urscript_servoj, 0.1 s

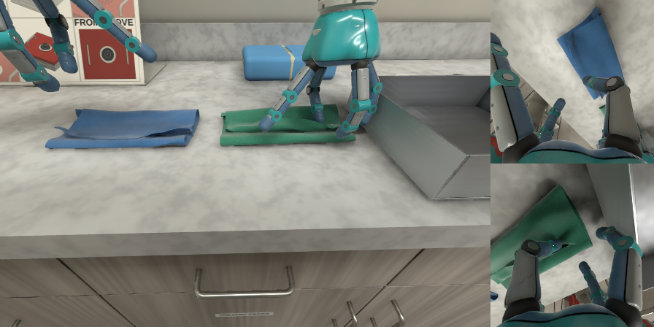R joints 76 36 -71 92 -90 95 56, 426 -118 27, -17 -7 -98, -95 -26 19, 41, tips 0 -30 123, 53 0 123, 0 24 123, -96 0 108. L joints 89 61 -80 119 -83 82 91, 393 196 105, 1 0 -100, 96 27 1, 41, tips 0 30 123, 101 0 104, 0 -25 123, -93 0 111. Torso joints 484. Base. Head 0 39. Camera 162 1 168, 78 0 -63, 0 -100 0
servoj([1.3324, 0.6197, -1.2477, 1.6101, -1.5671, 1.6587, 0.9715]) # right
rq_move(173) # right
set_thumb([0.000, -0.030, 0.123]) # right
set_index([0.053, 0.000, 0.123]) # right
set_middle([0.000, 0.024, 0.123]) # right
set_ring([-0.096, 0.000, 0.108]) # right
servoj([1.5515, 1.0721, -1.3877, 2.0744, -1.4454, 1.4278, 1.5819]) # left
rq_move(172) # left
set_thumb([0.000, 0.030, 0.123]) # left
set_index([0.101, 0.000, 0.104]) # left
set_middle([0.000, -0.025, 0.123]) # left
set_ring([-0.093, 0.000, 0.111]) # left
set_torso([0.484])
set_base([0.000, 0.000, 0.0000])
set_head([0.0014, 0.6798])

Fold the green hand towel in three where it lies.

servoj([1.3259, 0.6267, -1.2484, 1.6495, -1.5666, 1.6569, 1.0029]) # right
rq_move(172) # right
set_thumb([0.000, -0.030, 0.124]) # right
set_middle([0.000, 0.025, 0.123]) # right
set_ring([-0.098, 0.000, 0.107]) # right
servoj([1.5240, 1.2315, -1.3672, 2.1590, -1.4199, 1.4357, 1.5048]) # left
rq_move(171) # left
set_ring([-0.097, 0.000, 0.108]) # left
set_base([0.000, 0.000, -0.0006])
